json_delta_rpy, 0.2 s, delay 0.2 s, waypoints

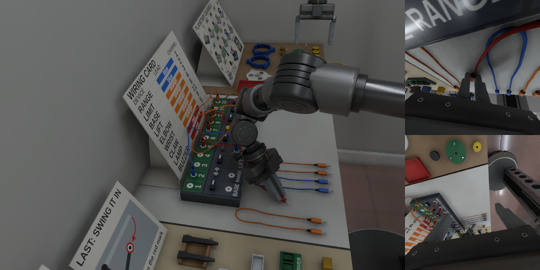R 381 -392 244, 0 42 -91, -100 0 0, 100. L 455 131 17, -52 30 -80, -50 -87 0, 12. Base. Camera 469 762 739, 23 -75 -63, -97 -23 -8

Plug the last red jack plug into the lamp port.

{"right": {"position": {"x": 0.4, "y": -0.2, "z": -0.5}, "rotation": {"roll": -0.2, "pitch": 0.0, "yaw": 0.2}}, "left": {"position": {"x": 2.3, "y": -9.7, "z": 40.0}, "rotation": {"roll": -3.7, "pitch": -6.5, "yaw": 0.1}, "grip": 0.00}, "base": {"forward": 0.1, "left": 0.0, "turn_left": -0.1}}
